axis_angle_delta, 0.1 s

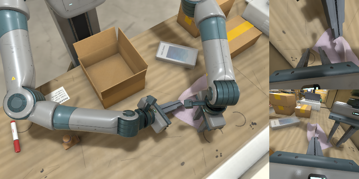R 696 76 61, 3 88 -47, 100 -4 0, 2. L 800 98 35, 0 0 -100, -91 40 0, 40. Camera 885 -258 809, -40 27 -88, 57 82 -1

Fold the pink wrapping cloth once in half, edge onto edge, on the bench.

right position: -0.1 0.2 0.0; rotation: -0.70 0.41 0.59 0.1; gripper: 0.0
left position: 0.0 0.2 0.0
